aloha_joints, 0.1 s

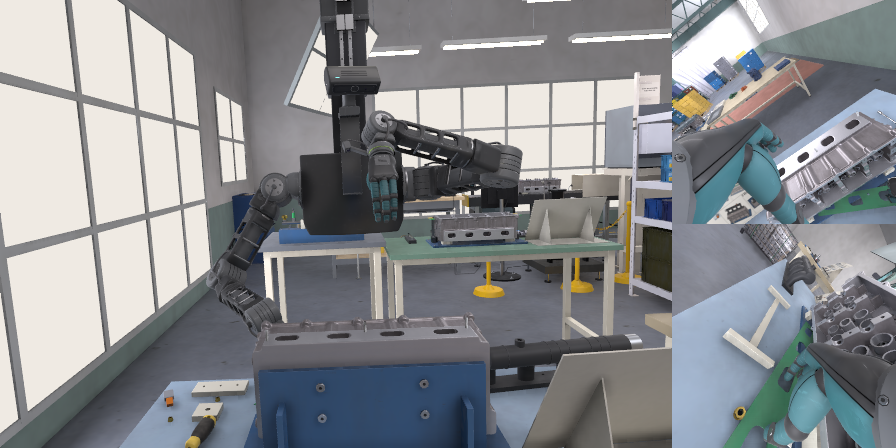R joints 15 33 -34 95 57 -56 -60, 502 -151 23, 26 -6 -96, 19 98 -1, 46, tips 15 6 124, 15 88 125, 6 45 71, -10 41 63. L joints 98 31 -74 109 66 -97 73, 518 50 469, 0 0 -100, -100 0 0, 96, tips 15 12 123, 21 -106 124, 4 -106 125, -13 -107 122. Torso joints 377. Base. Camera 1583 -28 583, -99 -2 -12, -1 100 -5
[1.708, 0.546, -1.297, 1.904, 1.160, -1.700, 1.271, 1.00, 0.015, 0.012, 0.123, 0.021, -0.106, 0.124, 0.004, -0.106, 0.125, -0.013, -0.107, 0.122, 0.259, 0.578, -0.597, 1.662, 0.990, -0.975, -1.046, 0.48, 0.015, 0.006, 0.124, 0.015, 0.088, 0.125, 0.006, 0.045, 0.071, -0.010, 0.041, 0.063, 0.377, 0.000, 0.000, 0.000]

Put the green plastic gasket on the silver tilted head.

[1.707, 0.547, -1.297, 1.904, 1.160, -1.701, 1.271, 1.00, 0.015, 0.012, 0.123, 0.021, -0.106, 0.124, 0.004, -0.106, 0.125, -0.013, -0.107, 0.122, 0.258, 0.580, -0.598, 1.663, 0.993, -0.975, -1.050, 0.48, 0.015, 0.005, 0.124, 0.015, 0.089, 0.125, 0.006, 0.043, 0.074, -0.010, 0.040, 0.066, 0.377, 0.000, 0.000, 0.000]
